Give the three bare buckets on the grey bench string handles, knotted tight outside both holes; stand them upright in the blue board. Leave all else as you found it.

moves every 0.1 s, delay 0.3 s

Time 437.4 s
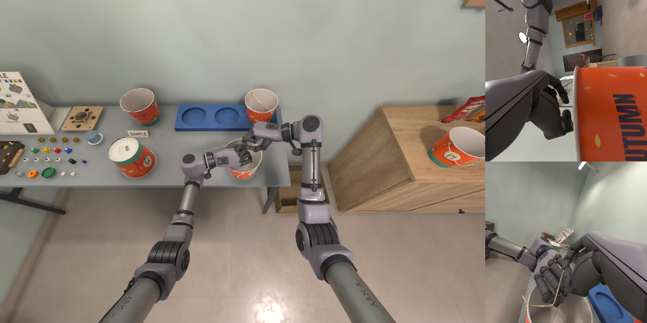C562 R504640340443581484420449531000t514542609i521548610m505545563r488543556l472540551e551632265 L504658348562531572423540549002t516466608i522442609m505456574r489460566l473462560e452641251 E500562

Lt500497500i499505500
Lt500496500i499505499
Lt500496500
Lt500495500i499504499
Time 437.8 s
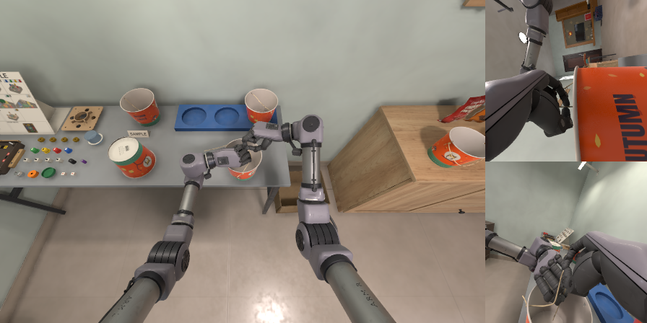C562 R504640340443581484420449531000t514542609i521548610m505545563r488543556l472540551e551632265 L504658348562531572423539549000t515462608i521447609m505456574r489460566l473462560e452641251 E500562

Lt500495499i500504498
Lt500494499
Lt501497498i500503498
Lt501494496i499505496m500500498r500500498l500500498
Lt502493496i500507495m500500497r500500497
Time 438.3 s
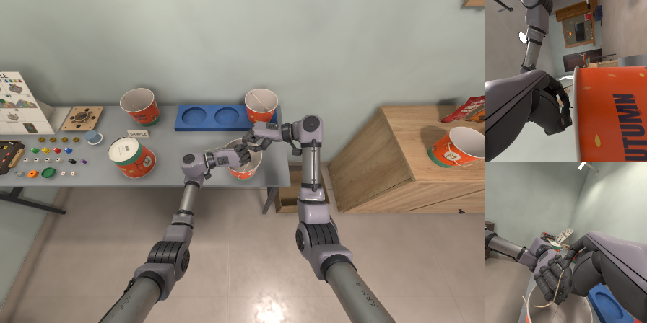C562 R504640340443581484420449531000t514542609i521548610m505545563r488543556l472540551e551632265 L504658348562531572423539549000t515459610i521450610m505456574r489460566l473462560e452641251 E500562

Lm500500497l500500497
Lm500500497r500500497
Lm500500497r500500497l500500498
Lm500500497l500500498
